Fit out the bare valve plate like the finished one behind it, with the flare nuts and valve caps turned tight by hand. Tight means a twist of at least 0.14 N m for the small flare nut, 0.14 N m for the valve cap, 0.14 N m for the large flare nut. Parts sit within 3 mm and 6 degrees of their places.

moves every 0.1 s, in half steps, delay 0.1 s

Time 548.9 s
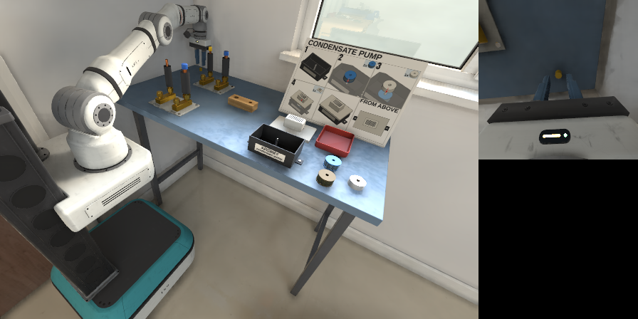C540 R455603563501600500418500557032e428547473

R503526496
R503524501
R503520501
R500512500
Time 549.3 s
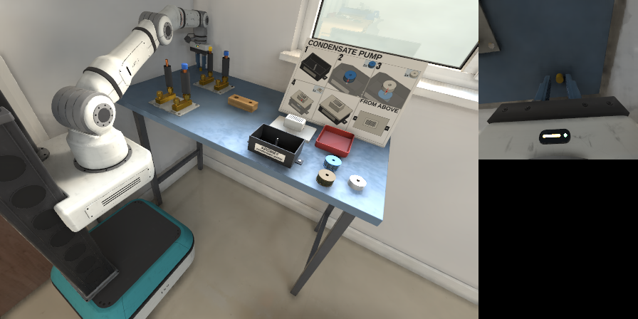C540 R455608562501600500418501557029e428547473

R499504498
R499500498500500500503
R500500500
hold
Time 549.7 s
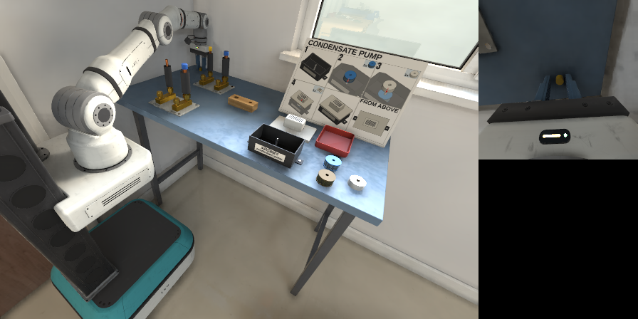C540 R455609562501600500418501557032e428547473

R500500500500500500497
hold
hold
hold
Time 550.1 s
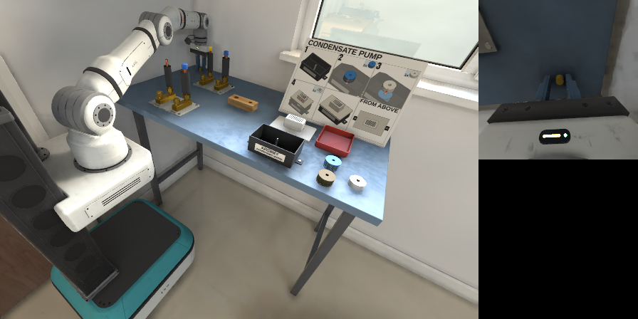C540 R455609562501600500418501557029e428547473

hold
R497500502500500500497
R495502503
hold
hold
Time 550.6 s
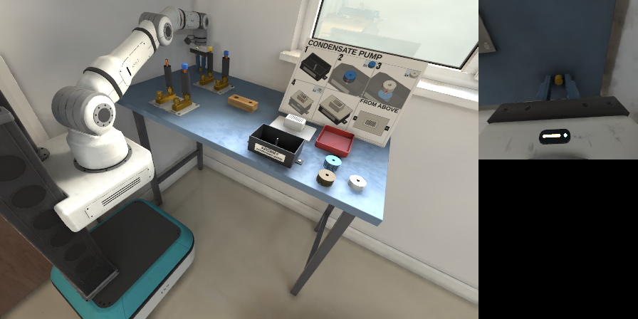C540 R455609563501600500418501557026e428547473

R500500500500500500497
hold
R500500500500500500497
hold
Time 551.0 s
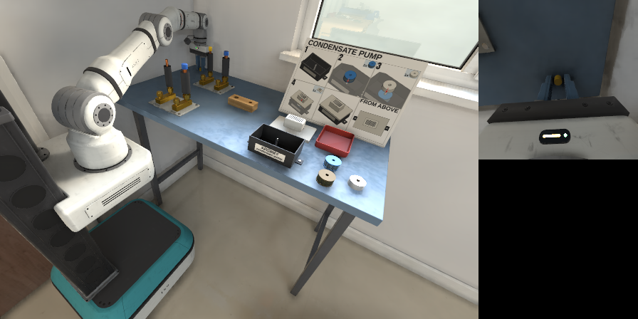C540 R455609563501600500418501557020e428548473

R500498500500500500497
hold
R500500500500500500497
hold
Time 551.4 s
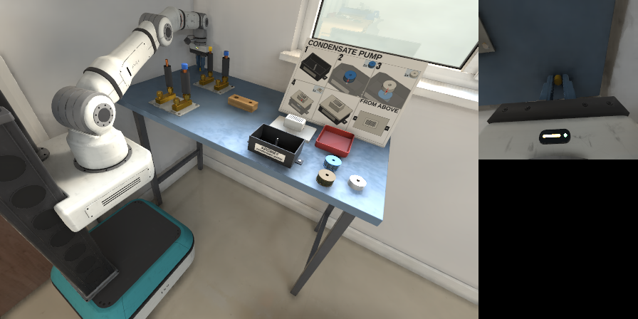C540 R455609563501600500418501557015e428548473

R500500500500500500497
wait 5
R499478498
R500454496
R497426490
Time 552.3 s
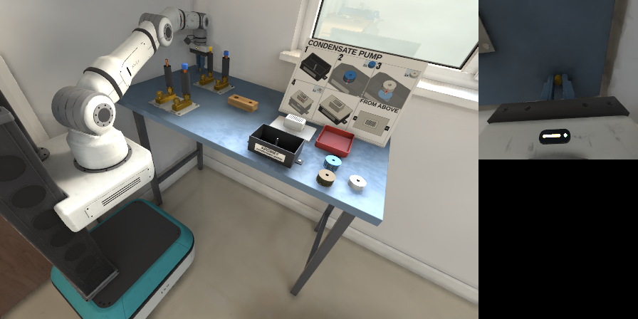C540 R455606563501600500418501557014e428547473

R494416485
R488412475
R483418461
R481424449
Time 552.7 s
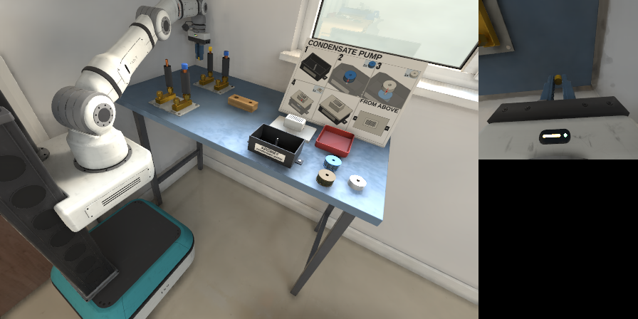C540 R452588558501600500418501557014e426536468

R481428442
R481432437
R479438434
R478450428
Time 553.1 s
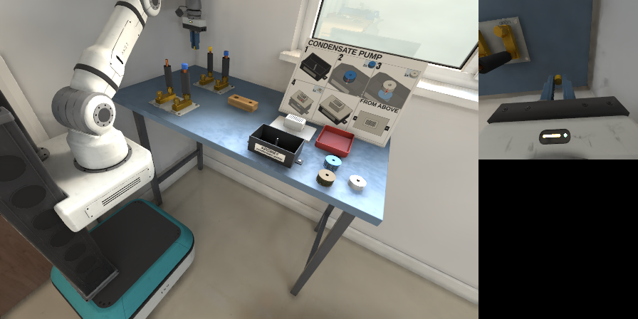C540 R448574545501600500418500557014e422517455

R481462421
R485472412
R488480406
R490484405
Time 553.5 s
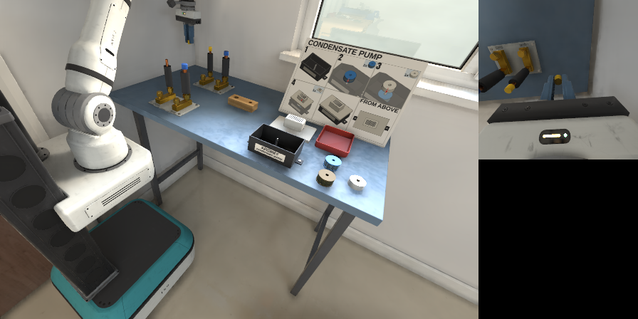C540 R445568530501600500418500557014e417501438

R491488406
R489488407
R489488407
R489486407
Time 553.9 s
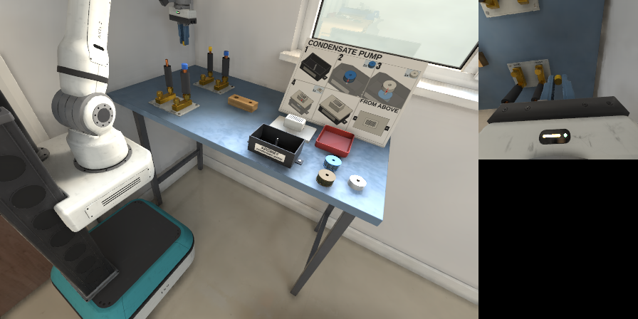C540 R443566508501600500418500557014e413491421

R489488407
R487488407
R484492406
R485498408
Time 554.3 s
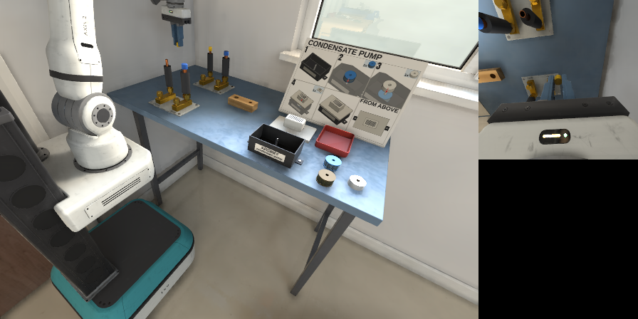C540 R441564492501600500418500557014e408485403

R486504409
R487506416
R487506424
R490506441
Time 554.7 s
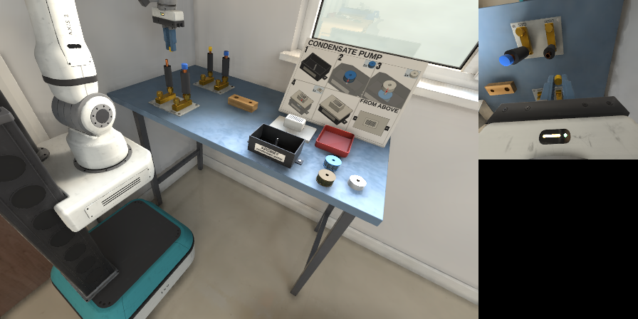C540 R438565473501600500418500557014e402483388

R493504458
R497502479
hold
hold
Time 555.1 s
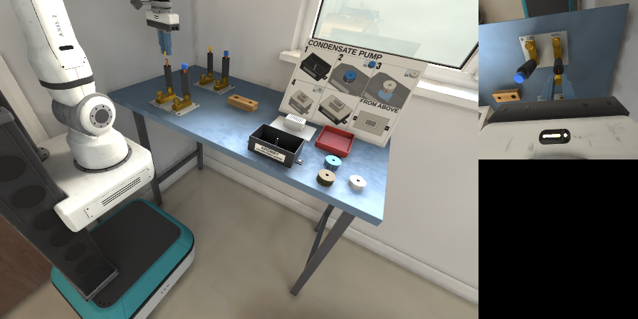C540 R436565466501600500418500557014e400483383

hold
hold
R498502501
R497506499
R497512499
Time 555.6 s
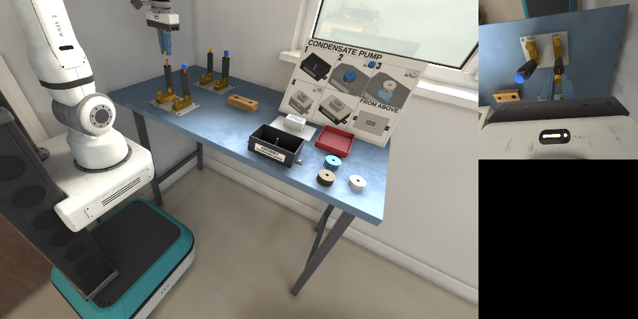C540 R436566466501600500418501557014e400483384

R497512499
R498510501
R499506498
hold
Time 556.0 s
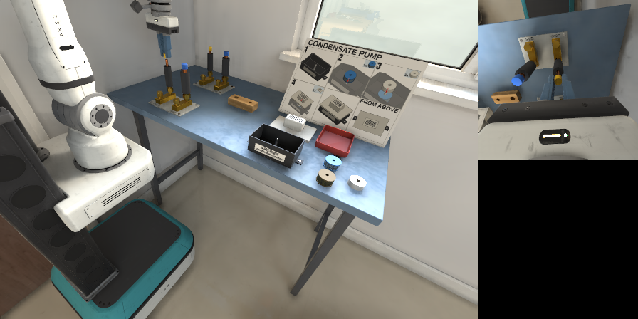C540 R436568466501600500418501557014e400483384

R500500500
hold
hold
hold
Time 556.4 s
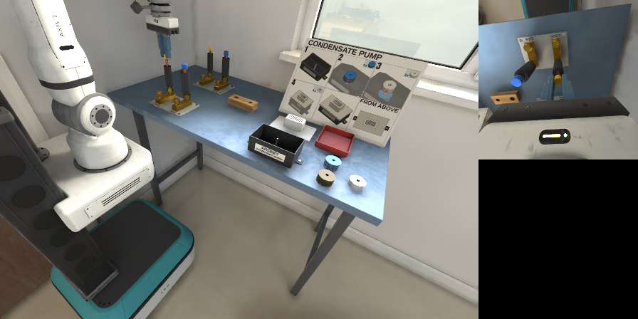C540 R436568466501600500418501557014e400483384

hold
R500502500
R502502499
R502502499
hold
R501500497
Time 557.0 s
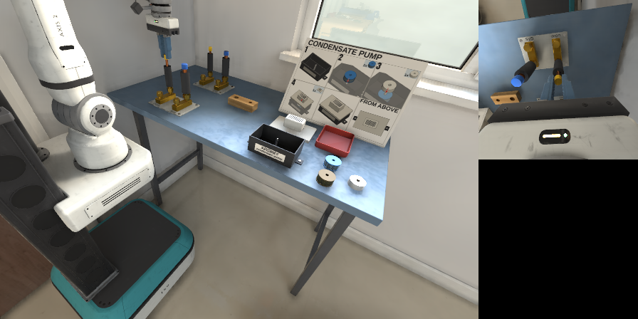C540 R436569466501600500418501557014e400483384

hold
R499502498
R500502500
R500502500
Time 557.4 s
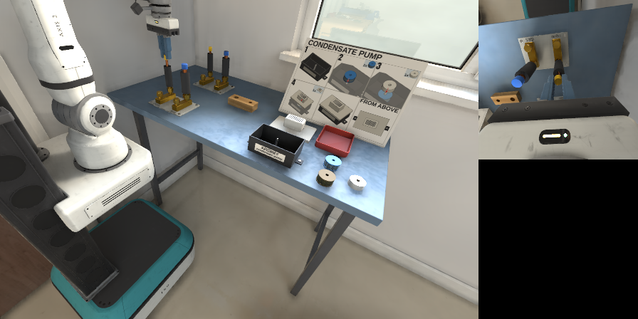C540 R436569466501600500418501557014e400483384

R501502502
hold
R500502500
R502502499
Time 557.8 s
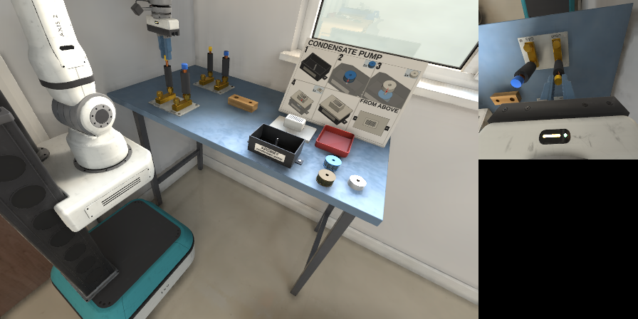C540 R436569466501600500418501557014e400483384

R502502499
R500504500
R500504500
hold
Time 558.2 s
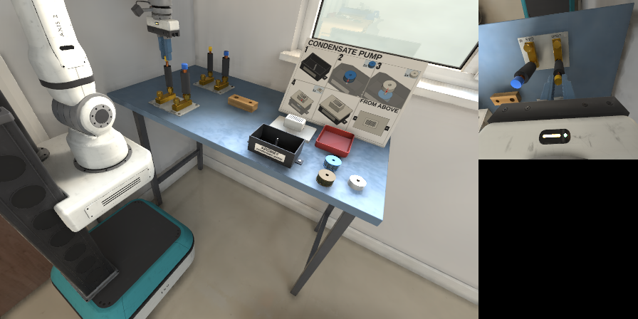C540 R436570466501600500418501557014e400483384

R500502500
R500502500
R500504500
hold
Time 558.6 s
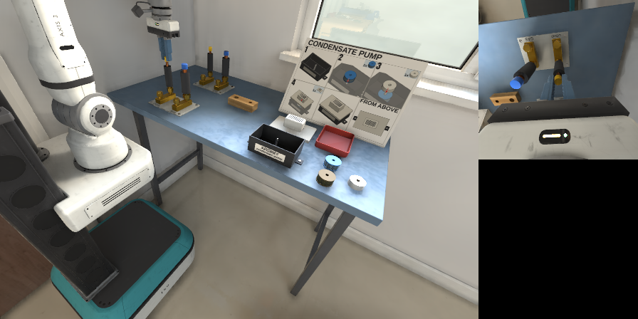C540 R436571466501600500418501557014e400483385

R500502500
R498502501
hold
R500502500
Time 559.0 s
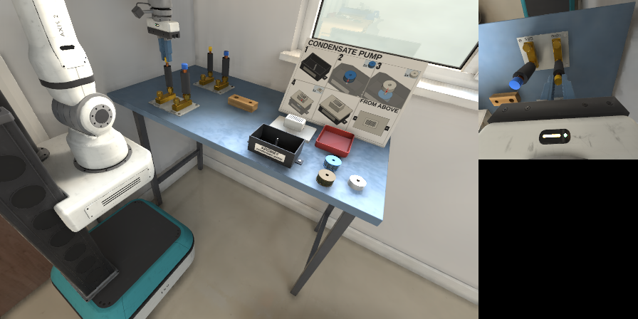C540 R436571466501600500418501557014e400483385

R500502500
hold
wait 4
R500502500
hold
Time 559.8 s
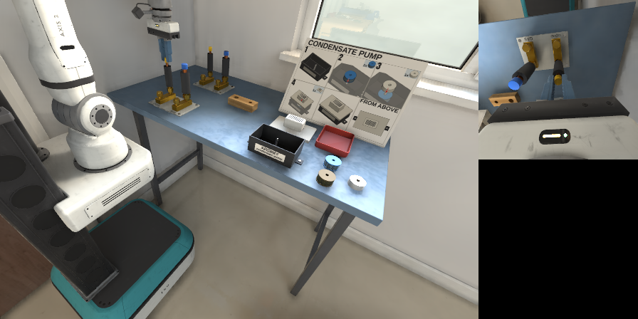C540 R436571466501600500418501557014e400483385

R499502498
hold
R500502500
hold
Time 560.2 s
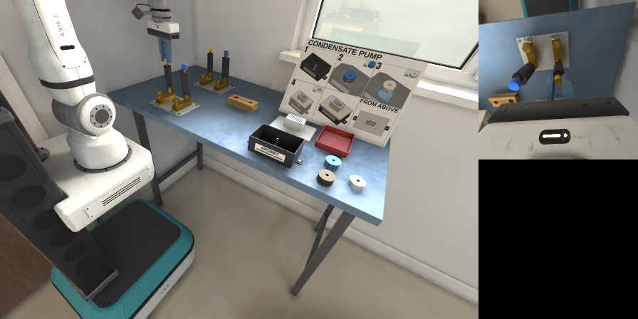C540 R436572466501600500418501557014e400483385

R502502499
R502504499
hold
R500506500
hold
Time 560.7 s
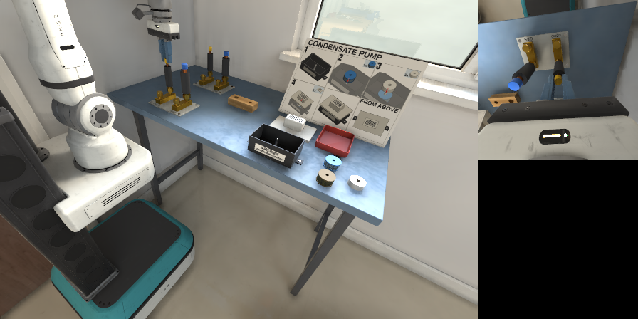C540 R436572466501600500418501557014e400483385

R499506498
hold
R500508500
hold
R500500500
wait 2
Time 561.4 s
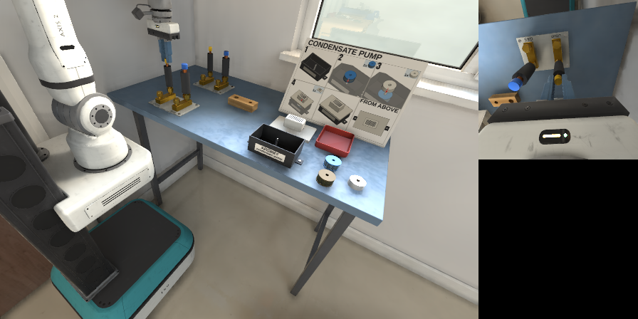C540 R436572466501600500418501557014e400483385

R500500500500500500497
R500502500
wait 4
R500500500
hold
R500498500
hold
R497496499
hold
hold
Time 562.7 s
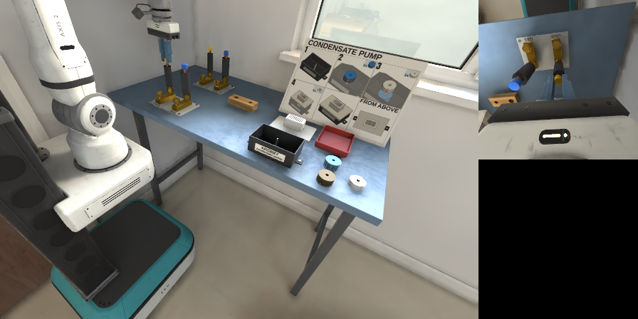C540 R436572466501600500418501557014e400483384

hold
R501498502
hold
hold
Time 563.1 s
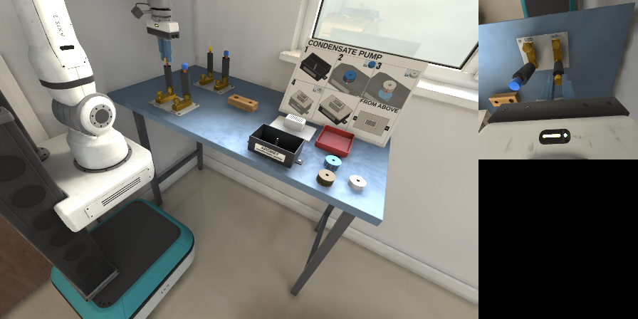C540 R436571466501600500418501557014e400483385

hold
R500500500500500500495
R500502500
hold
R500502500
R500502500
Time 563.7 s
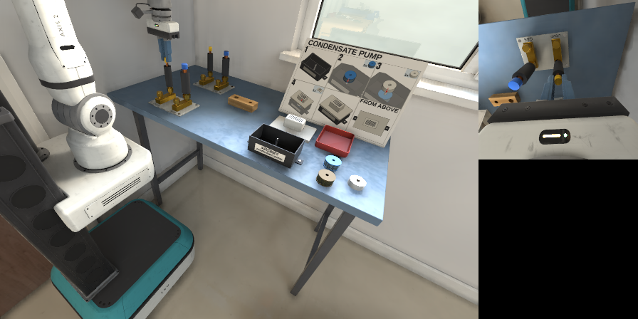C540 R436571466501600500418501557014e400483385

hold
R500502500
R500502500
R500504500
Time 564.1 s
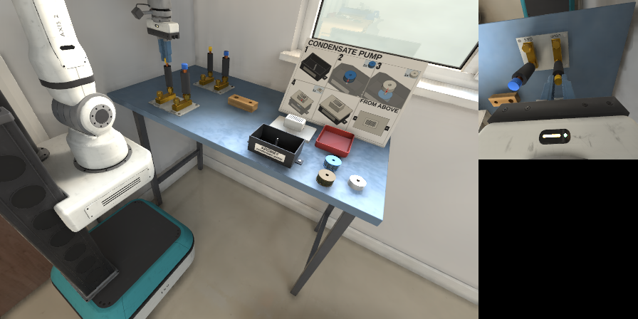C540 R436572466501600500418501557014e400483385

hold
R500504500
hold
R502504499
hold
R502506499
hold
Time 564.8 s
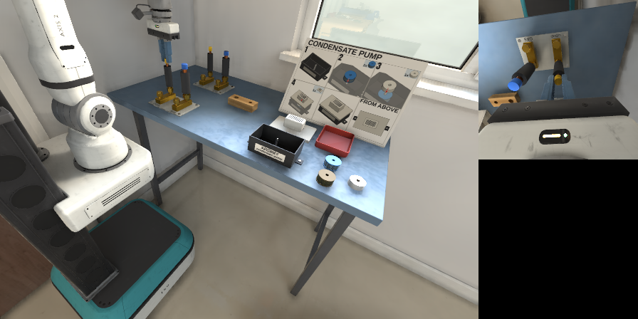C540 R436572466501600500418500557014e400483385

R500506500
R500508500
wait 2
R500510500
R498510501
hold
R497512499
R499514498
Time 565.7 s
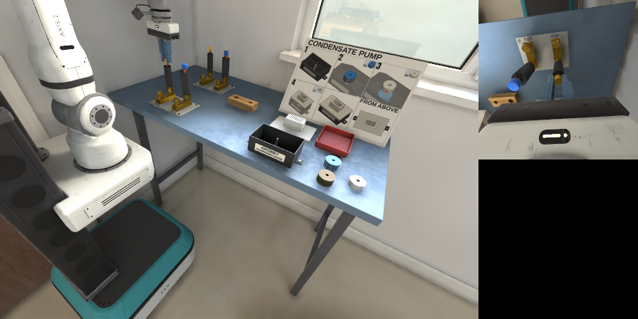C540 R436572466501600500418501557014e400483385

R500514500
R501500502500500500500
R500500500
hold
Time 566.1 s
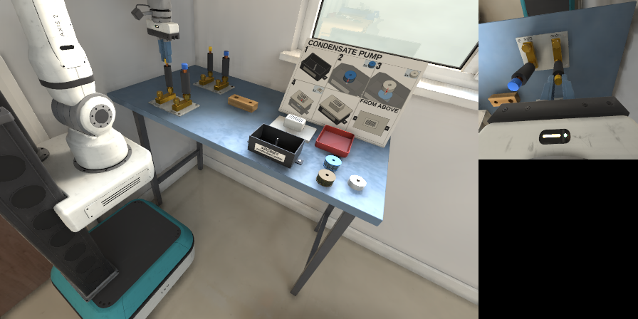C540 R436572466501600500418501557014e400483385

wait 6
R500500500
hold
R501498502
hold
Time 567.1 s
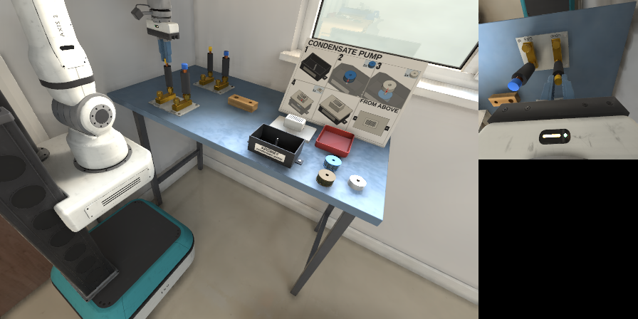C540 R436572466501600500418501557014e400483384

hold
R502498499
hold
R500498500
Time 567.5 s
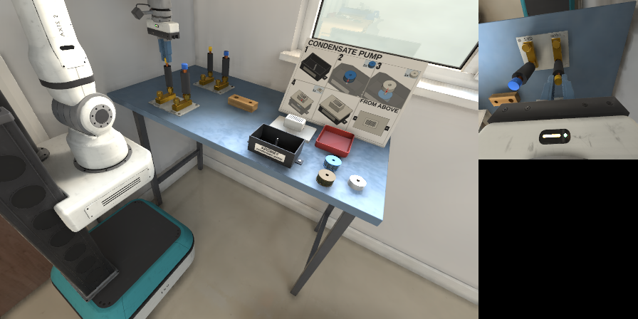C540 R436571466501600500418501557014e400483385

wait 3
R500502500500500500492
R501506497
hold
hold
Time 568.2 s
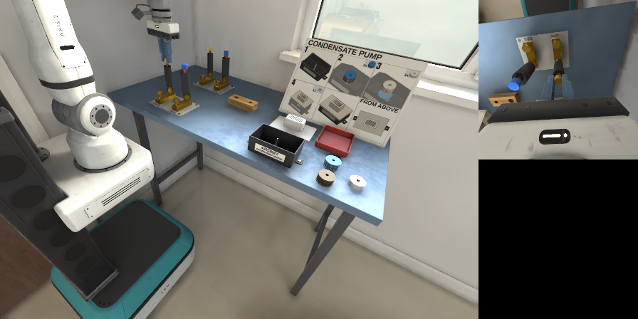C540 R436572466501600501418500557014e400483384

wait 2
R500508500
R500512500
R500516500
R500518500498500501500
hold
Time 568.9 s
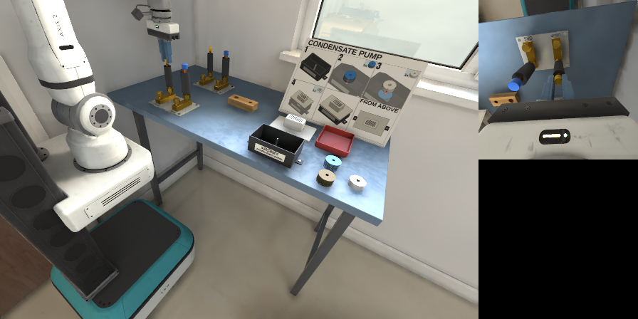C540 R436572466501600501418500557014e400483385

hold
R500520500
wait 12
R500516500
R500514500
R500512500
R500510500
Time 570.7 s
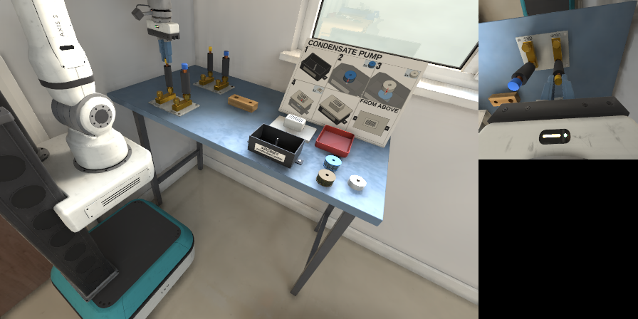C540 R436572466501600500418500557014e400483385

R500508500
R500506500
hold
hold
hold
hold
hold
R500504500
hold
R500502500
R500500500
hold
R500500500
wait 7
R500498500
hold
R500496500
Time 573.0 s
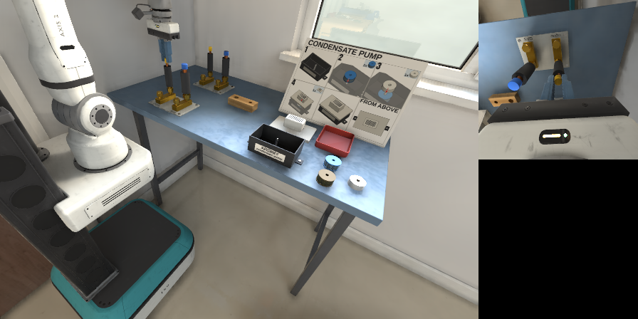C540 R436572466501600500418501557014e400483385

hold
R499498498
hold
hold
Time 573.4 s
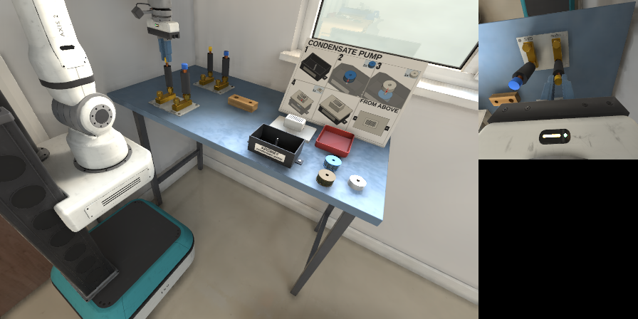C540 R436571466501600500418501557014e400483384

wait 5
R500502500
R501504502
hold
R500502500
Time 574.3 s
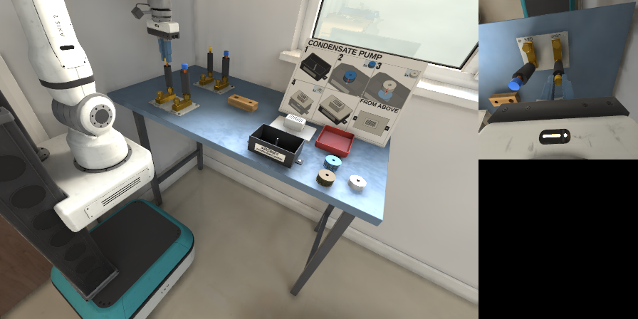C540 R436572466501600500418501557014e400483385

R500502500
hold
R501504502
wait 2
R499504498
hold
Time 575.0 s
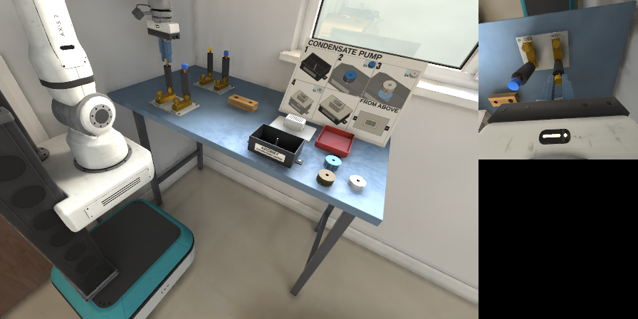C540 R436572466501600500418500557014e400483385

R499506498
hold
R500500500
hold
hold
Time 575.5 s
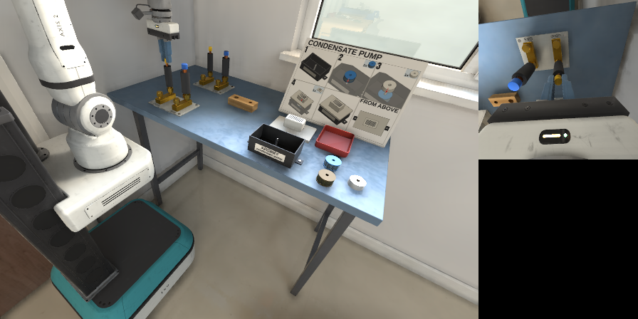C540 R436572466501600500418501557014e400483385

hold
hold
hold
R500500500500500500526
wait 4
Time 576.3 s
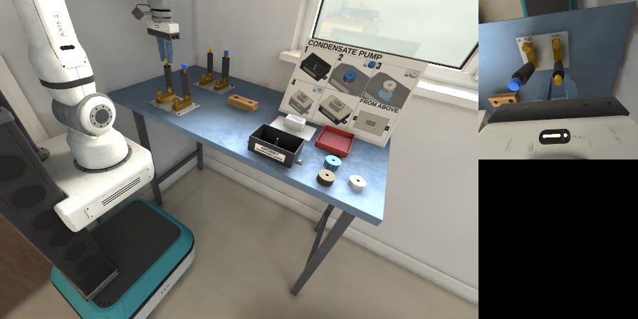C540 R436572466501600500418501557038e400483385

hold
hold
hold
R500480500
R500458500
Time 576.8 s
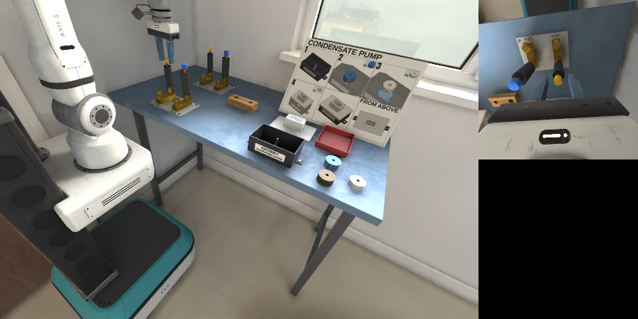C540 R436569466501600500418501557040e400483384

R503436501500500500505
R505424504500500500511
R509418504
R511418503500500500510
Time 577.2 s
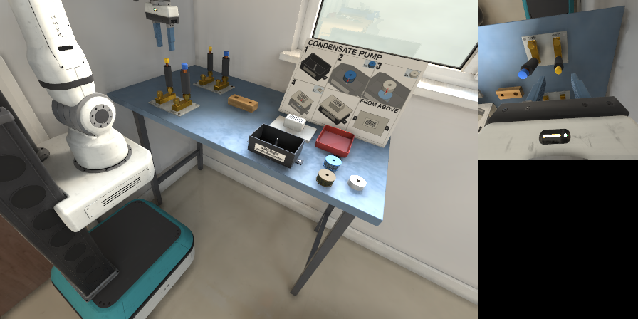C540 R437556466501600500418500557051e399483382

R514426504
R512436505500500500511
R511454503
R508468502500500500510
